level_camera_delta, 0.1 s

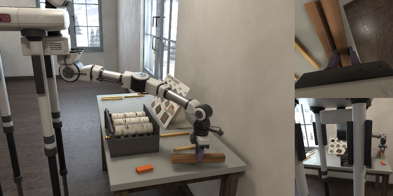R 252 609 958, 0 100 0, 10 0 -100, 31. Base. Camera 1424, 1 32 95, 100 -2 0

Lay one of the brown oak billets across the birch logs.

R490445509500506500487 B500500500
